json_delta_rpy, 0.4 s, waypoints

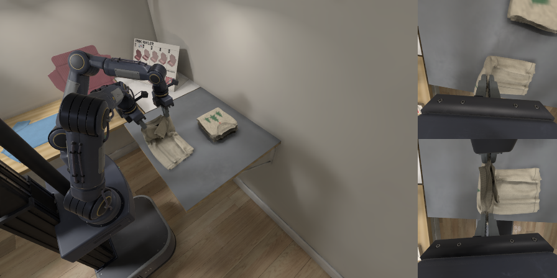R 373 51 952, 20 6 -98, 11 -99 -4, 5. L 500 51 953, -3 6 -100, 8 -100 -6, 5. Base. Camera 225 -729 1582, 38 57 -73, 79 -61 -7

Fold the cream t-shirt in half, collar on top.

{"right": {"position": {"x": 2.1, "y": -54.8, "z": -8.6}, "rotation": {"roll": 9.4, "pitch": 0.4, "yaw": -5.0}, "grip": 0.00}, "left": {"position": {"x": 0.3, "y": -54.7, "z": -9.1}, "rotation": {"roll": 8.2, "pitch": -1.4, "yaw": 0.9}, "grip": 0.00}, "base": {"forward": 0.4, "left": 0.8, "turn_left": 0.0}}
